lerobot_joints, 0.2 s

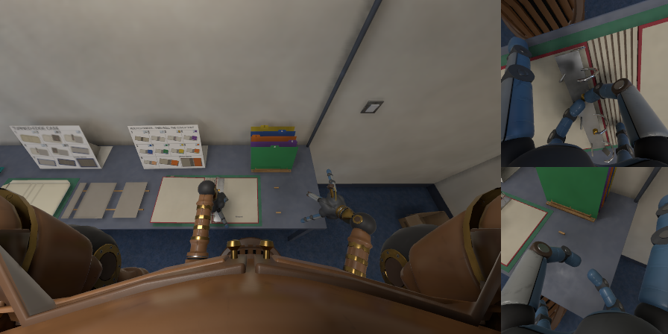R joints 6 -35 24 127 50 -66 78, 407 -334 165, 65 30 -70, -15 -85 -51, 24, tips 0 -22 163, 146 0 158, 0 22 163, -144 0 159. L joints 13 -19 -15 109 -5 -91 -59, 393 198 9, 0 1 -100, -50 86 0, 5, tips 0 13 162, 130 0 171, 0 -12 162, -121 0 175. Torso joints 641. Base. Head 0 60. Camera 97 -1 1011, 50 0 -87, 0 -100 0
{"right_j1.pos": 6.5, "right_j2.pos": -35.2, "right_j3.pos": 23.7, "right_j4.pos": 127.1, "right_j5.pos": 50.3, "right_j6.pos": -65.9, "right_j7.pos": 78.1, "right_grip.pos": 12, "right_thumb_x.pos": 0.0, "right_thumb_y.pos": -22.0, "right_thumb_z.pos": 162.6, "right_index_x.pos": 145.7, "right_index_y.pos": 0.0, "right_index_z.pos": 157.6, "right_middle_x.pos": -0.2, "right_middle_y.pos": 21.9, "right_middle_z.pos": 162.9, "right_ring_x.pos": -144.1, "right_ring_y.pos": 0.1, "right_ring_z.pos": 159.3, "left_j1.pos": 13.3, "left_j2.pos": -18.9, "left_j3.pos": -14.9, "left_j4.pos": 109.4, "left_j5.pos": -5.0, "left_j6.pos": -91.1, "left_j7.pos": -59.0, "left_grip.pos": 3, "left_thumb_x.pos": 0.0, "left_thumb_y.pos": 12.9, "left_thumb_z.pos": 162.5, "left_index_x.pos": 129.8, "left_index_y.pos": 0.1, "left_index_z.pos": 170.5, "left_middle_x.pos": -0.1, "left_middle_y.pos": -12.2, "left_middle_z.pos": 162.4, "left_ring_x.pos": -121.4, "left_ring_y.pos": 0.2, "left_ring_z.pos": 174.5, "t1.pos": 641.4, "forward.pos": 0.0, "left.pos": 0.0, "turn_left.pos": 0.0, "pan.pos": -0.1, "tilt.pos": 60.2}

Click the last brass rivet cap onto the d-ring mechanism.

{"right_j1.pos": 6.4, "right_j2.pos": -35.2, "right_j3.pos": 23.7, "right_j4.pos": 127.1, "right_j5.pos": 50.3, "right_j6.pos": -65.9, "right_j7.pos": 78.1, "right_grip.pos": 29, "right_thumb_x.pos": 0.0, "right_thumb_y.pos": -48.5, "right_thumb_z.pos": 176.6, "right_index_x.pos": 133.2, "right_index_y.pos": 0.0, "right_index_z.pos": 167.1, "right_middle_x.pos": -0.2, "right_middle_y.pos": 48.4, "right_middle_z.pos": 177.0, "right_ring_x.pos": -133.6, "right_ring_y.pos": 0.1, "right_ring_z.pos": 166.9, "left_j1.pos": 13.3, "left_j2.pos": -18.9, "left_j3.pos": -14.9, "left_j4.pos": 109.3, "left_j5.pos": -5.0, "left_j6.pos": -91.0, "left_j7.pos": -59.0, "left_grip.pos": 0, "left_thumb_x.pos": 0.0, "left_thumb_y.pos": 10.0, "left_thumb_z.pos": 160.4, "left_index_x.pos": 132.1, "left_index_y.pos": 0.1, "left_index_z.pos": 168.9, "left_middle_x.pos": -0.1, "left_middle_y.pos": -8.0, "left_middle_z.pos": 159.4, "left_ring_x.pos": -121.3, "left_ring_y.pos": 0.2, "left_ring_z.pos": 174.6, "t1.pos": 641.2, "forward.pos": -0.1, "left.pos": -0.1, "turn_left.pos": 0.0, "pan.pos": 0.0, "tilt.pos": 60.2}
